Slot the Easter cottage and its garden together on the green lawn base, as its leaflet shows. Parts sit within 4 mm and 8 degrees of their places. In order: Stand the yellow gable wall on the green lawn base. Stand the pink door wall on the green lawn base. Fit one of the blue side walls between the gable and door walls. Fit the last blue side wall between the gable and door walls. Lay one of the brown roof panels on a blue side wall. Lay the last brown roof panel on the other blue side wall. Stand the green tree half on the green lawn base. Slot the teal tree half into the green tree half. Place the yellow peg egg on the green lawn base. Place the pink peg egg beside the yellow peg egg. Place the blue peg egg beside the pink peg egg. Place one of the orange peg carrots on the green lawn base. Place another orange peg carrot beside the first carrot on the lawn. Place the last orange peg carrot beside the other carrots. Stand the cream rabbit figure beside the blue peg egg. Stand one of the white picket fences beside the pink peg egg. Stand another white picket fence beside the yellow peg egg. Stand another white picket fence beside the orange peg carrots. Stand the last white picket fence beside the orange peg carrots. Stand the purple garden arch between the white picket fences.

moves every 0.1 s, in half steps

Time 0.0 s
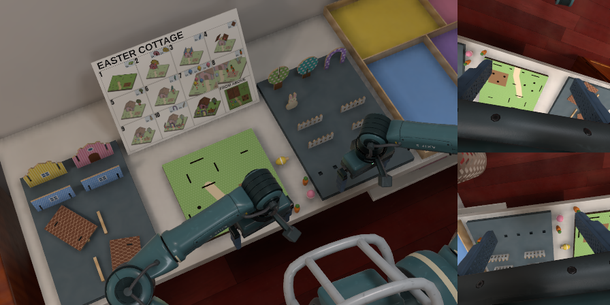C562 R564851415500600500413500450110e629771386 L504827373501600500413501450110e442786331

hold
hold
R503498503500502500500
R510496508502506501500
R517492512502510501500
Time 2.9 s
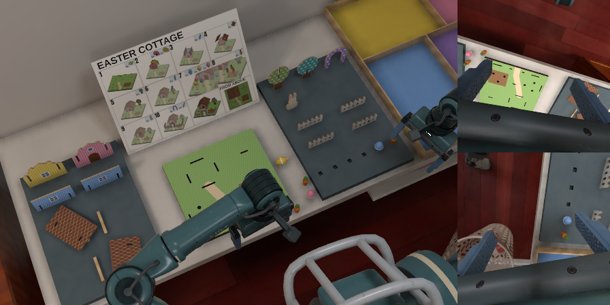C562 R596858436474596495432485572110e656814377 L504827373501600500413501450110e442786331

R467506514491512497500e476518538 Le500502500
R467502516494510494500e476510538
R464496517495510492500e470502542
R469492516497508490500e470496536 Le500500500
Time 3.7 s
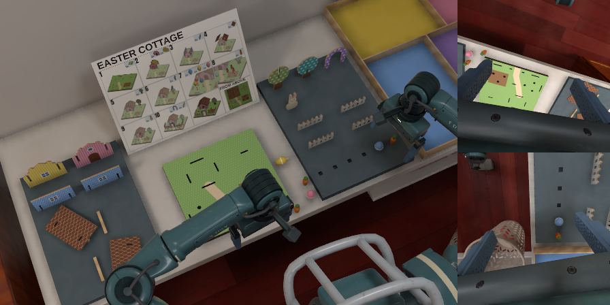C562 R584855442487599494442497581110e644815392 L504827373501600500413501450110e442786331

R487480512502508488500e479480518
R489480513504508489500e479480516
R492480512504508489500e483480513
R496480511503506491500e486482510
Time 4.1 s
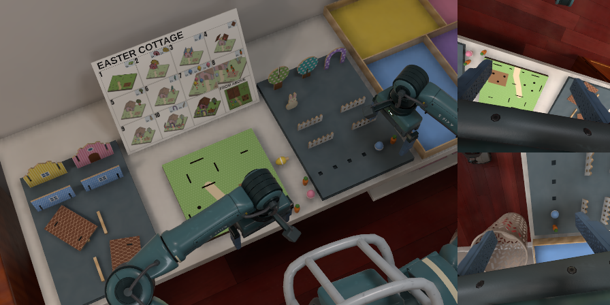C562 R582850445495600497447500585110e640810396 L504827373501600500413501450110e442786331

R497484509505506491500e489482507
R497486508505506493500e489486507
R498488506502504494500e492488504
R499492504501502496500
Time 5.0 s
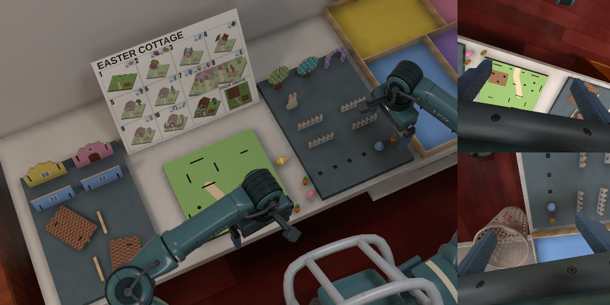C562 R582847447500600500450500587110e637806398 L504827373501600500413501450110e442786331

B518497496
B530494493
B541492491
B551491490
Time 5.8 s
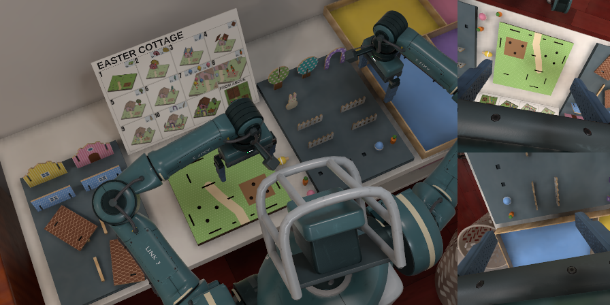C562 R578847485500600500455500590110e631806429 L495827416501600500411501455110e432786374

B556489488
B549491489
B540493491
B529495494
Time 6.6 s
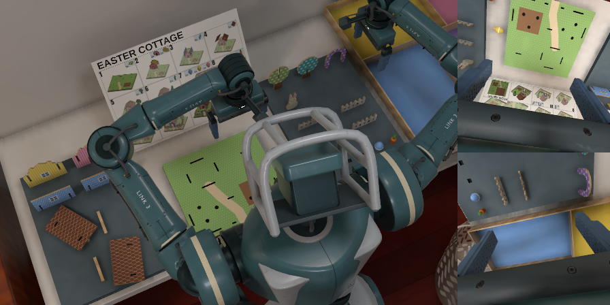C562 R577847506500600499459501591110e627806451 L492827440501600500409501458110e427786404

hold
hold
hold
hold
L477504502500494500460
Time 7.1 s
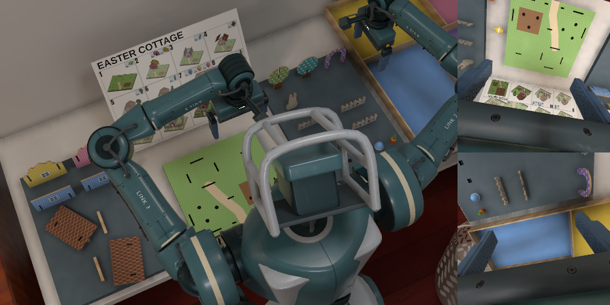C562 R577847505500600500459500591110e627806451 L492827440501600500409501458110e427786404

L450510504500488500460
L423514503500480500460
L406514503500474500460
L399516501500470500460
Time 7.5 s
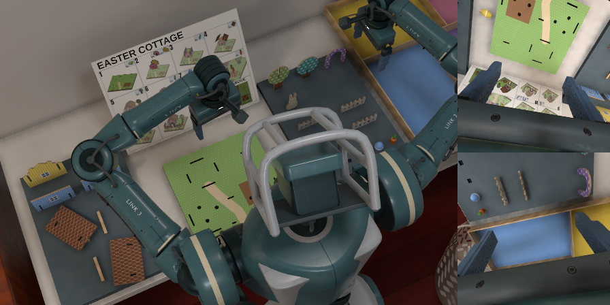C562 R577847506500600500459500591110e627806451 L477830441501600500416501446082e417789396

L397518501500468500460
L395520500500466500460e453518443
L395524500500466502460e459516444
L396522502500466502500e465518450
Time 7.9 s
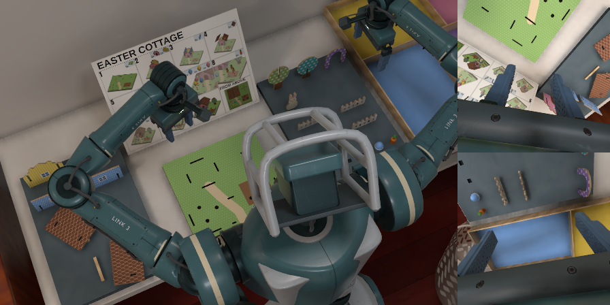C562 R577847506500600500459500591110e627806451 L453834441501600500432501427046e406794384

L398520505500464500500
L398522503500464500500
L401522502500464500500
L402524502500464502500
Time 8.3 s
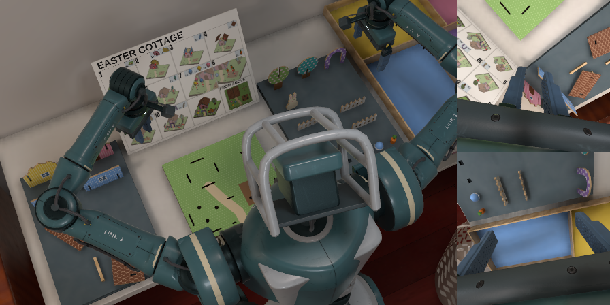C562 R577847506500600500459500591110e627806451 L431839442502600500455501411024e400799374

L404524504500464502500
L406526505500464500500
L404528503500462500500
L402528502501462502500e494508484
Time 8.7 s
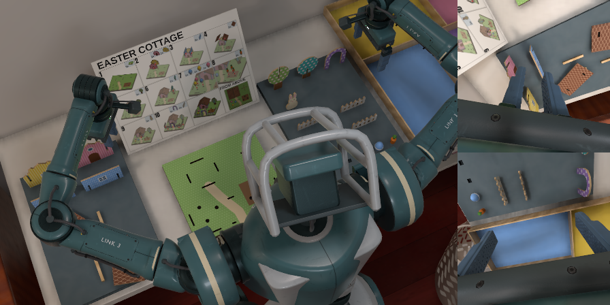C562 R577847506500600500459500591110e627806451 L409845443502600500482500402024e397803369

L399530501501464502500e496504491
L396530502500466500500
L396530504500466500500
L397534507500466502500
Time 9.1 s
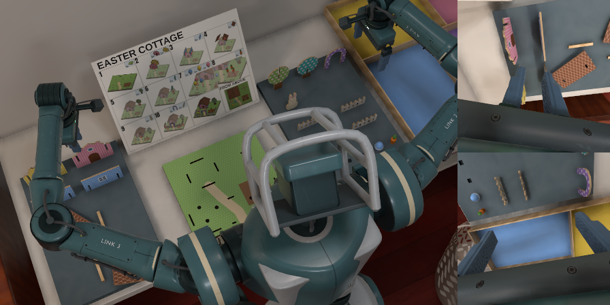C562 R577847506500600500459500591110e627806451 L389851443502600500506500400024e397805369

L399538507501468502500
L400544505501470502500
L404546504500472502500
L423550501500476502500
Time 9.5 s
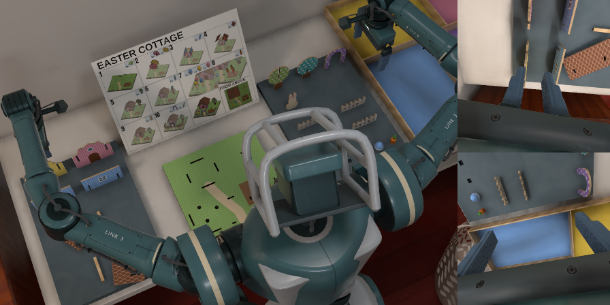C562 R577847505500600500459500591110e627806451 L364861444501600500532500405024e399809377

L444552500501482502500
L468550502502490500500
L488542505502496500500
L499524504
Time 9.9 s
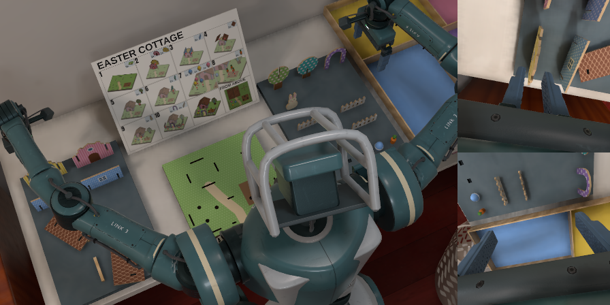C562 R577847506500600500459500591110e627806451 L356871444501600501541501409024e402815384

L501508502
hold
hold
L500518498
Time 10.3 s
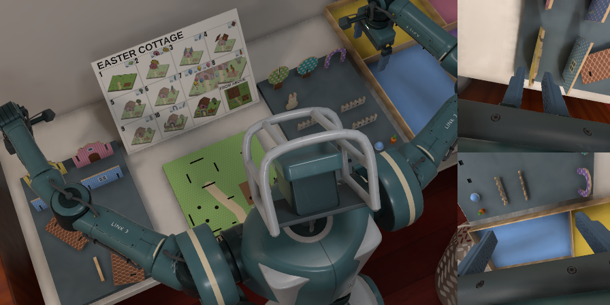C562 R577847506500600500459500591110e627806451 L356873444500600501541501409024e402815384

L501536494
L501548496
L502552500
L501544502
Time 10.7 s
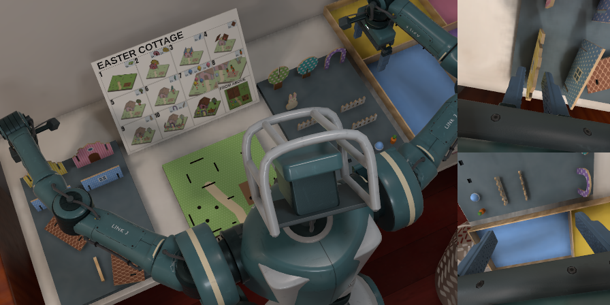C562 R577847506500600500459500591110e627806451 L356884443501600501541501409024e402820383

L502530500
L502516500
hold
hold
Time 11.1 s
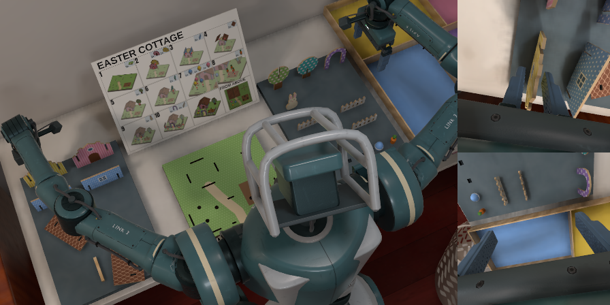C562 R577847506500600500459500591110e627806451 L356886444500600501541501409024e402822384

L500500500500500500476
hold
hold
hold
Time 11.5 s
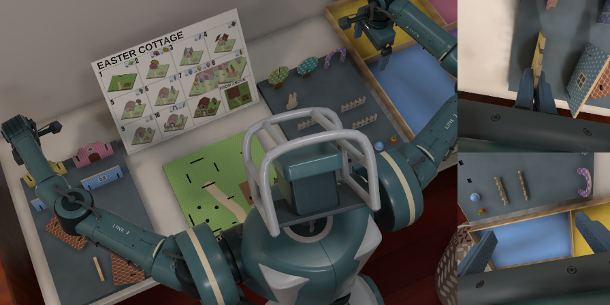C562 R577847506500600500459500591110e627806451 L356886444500600501541501409004e402822384

hold
hold
L500498500
L500486500
L500470498
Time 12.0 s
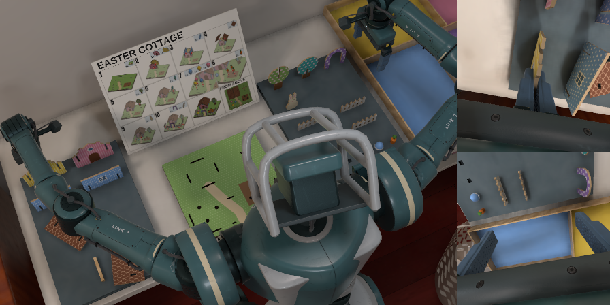C562 R577847506500600500459500591110e627806451 L356884443500600501541501409003e402821384

L500448498
L504430499
L519414505
L541408508
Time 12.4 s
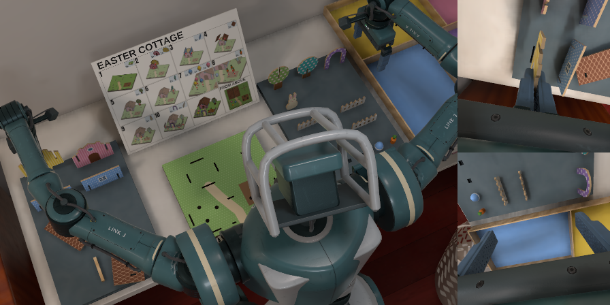C562 R577847506500600500459500591110e627806451 L358871444500600502541501409003e400814380

L565420510
L586440512498500500500
L596460510e493472478
L602476512e496480484
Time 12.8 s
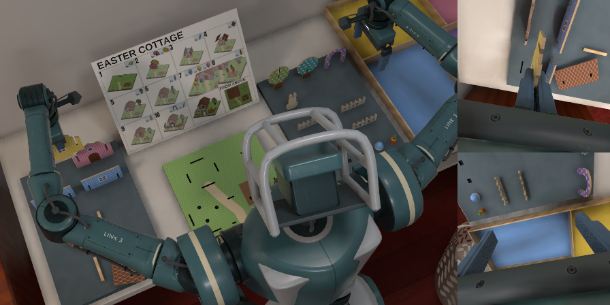C562 R577847506500600500459501591110e627806451 L375857446500600501541501409003e398807374

L608490513
L610500515
L608510515
L606516515
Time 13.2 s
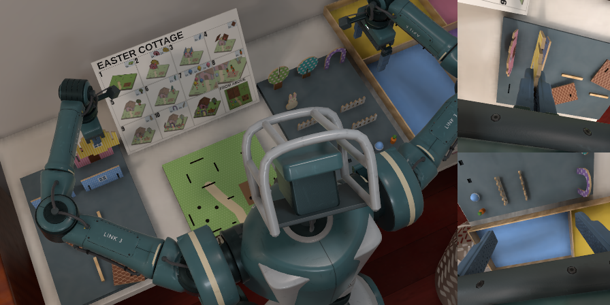C562 R577847506500600500459500591110e627806451 L399856449500600501541501409003e398806374

L608520515
L612524516
L610526514e516498535
L605526510
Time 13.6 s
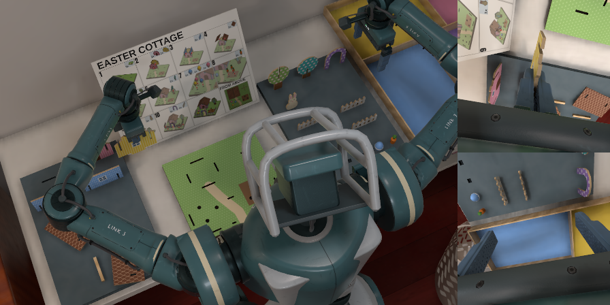C562 R577848506500600500459501591110e627806451 L423861452500600501541501409003e401807380

L600530511
L602538514
L602540514
L599542515
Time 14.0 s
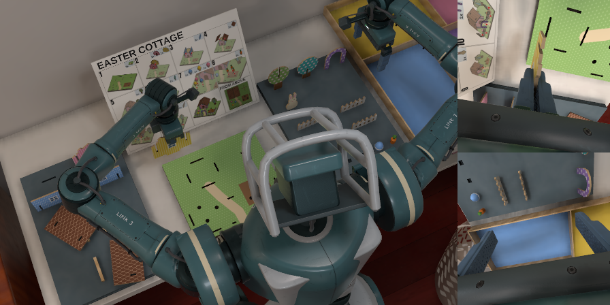C562 R577847506500600500459500591110e627806451 L448870455500600500541500409003e407809391

L584548511
L562550508
L536546503
L514540502
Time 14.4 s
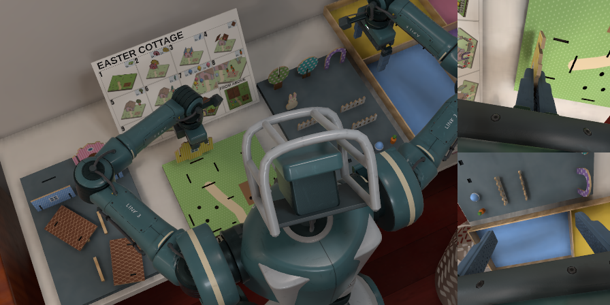C562 R577847506500600500459500591110e627806451 L460879457500600500541500409003e413814399

L502522500
hold
L500500500
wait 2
L500506500
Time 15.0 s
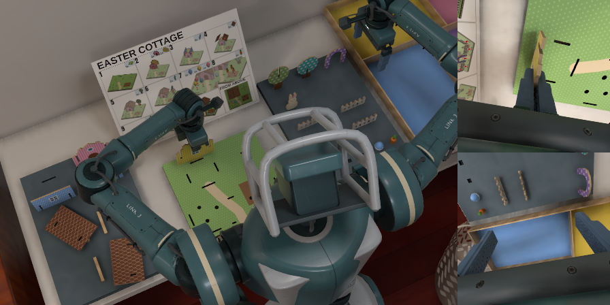C562 R577847506500600500459500591110e627806451 L460882457500600501541501409003e413815399

L500512498
L501512496
L501508496
L501504494
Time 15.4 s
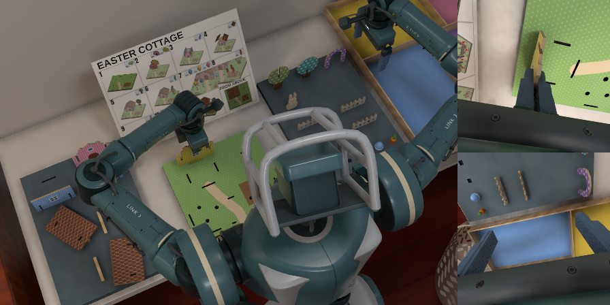C562 R577847506500600500459500591110e627806451 L460884456500600501541501409003e413816399

L504504493
L503506497
L502510499
L500512500
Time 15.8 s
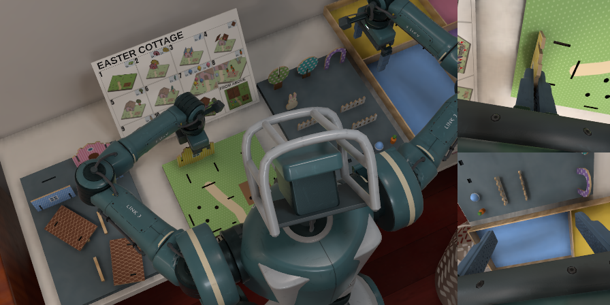C562 R577847506500600500459500591110e627806451 L461885456500600502541501409003e413817399

L500512500
L500508500
L500504500
hold
hold
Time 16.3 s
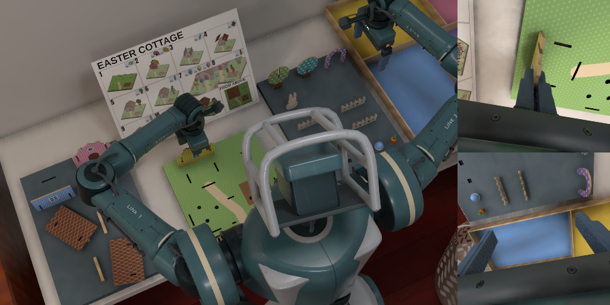C562 R577847505500600500459500591110e627806451 L460886456501600501541501409003e413817399

L500504500500500500515
hold
hold
hold
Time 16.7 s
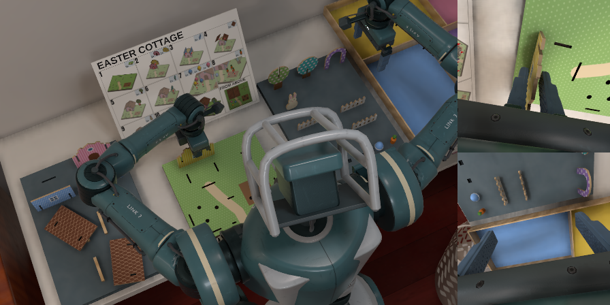C562 R577848506500600500459500591110e627806451 L461887456501600501541501409018e413818399

hold
hold
L500488500
Re500500500 L502466500e501476502
L502446500
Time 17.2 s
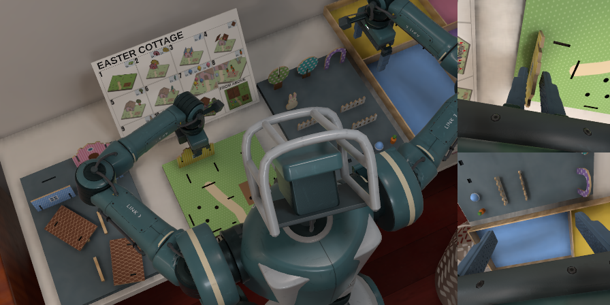C562 R577847506500600500459500591110e627806451 L461885456501600501541501409018e413815399

L500436500
L484438498498500500506
L459446498
L432456501500500500500
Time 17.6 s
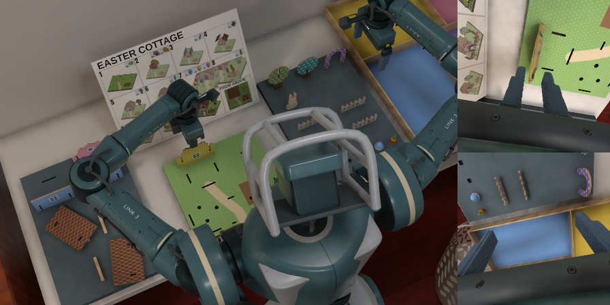C562 R577847506500600500459500591110e627806451 L457870456501600500541500409024e411809396

L409468502
L397476501
L395482500
L397486501
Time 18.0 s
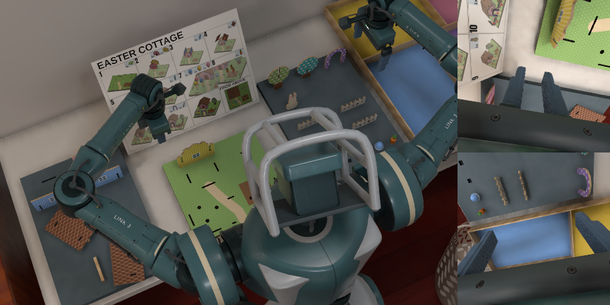C562 R577847506500600500459500591110e627806451 L438865456501600501541500409024e404808387

L398490505
L397494507
L396496504
L394500502e495498488
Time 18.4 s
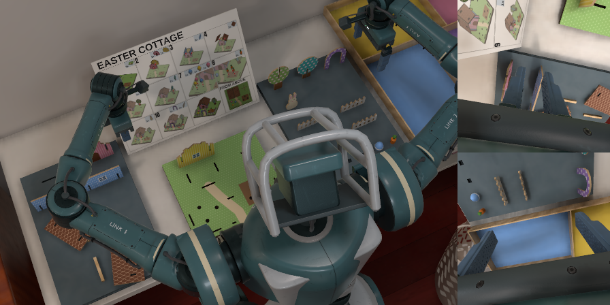C562 R577847506500600500459500591110e627806451 L415863457501600501541500409024e402809382

L395508500
L405516501
L424524499
L449532499
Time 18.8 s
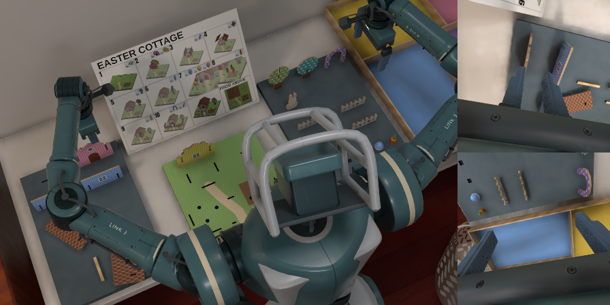C562 R577847506500600500459500591110e627807451 L394865457501600500541500409024e401810382

L473538501
L491532502
L498514500
hold
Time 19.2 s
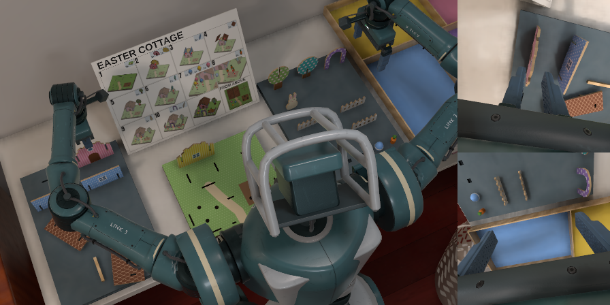C562 R577847506500600500459500591110e627807451 L388872457501600500541500409024e401813383

hold
hold
L498518501
L497538503
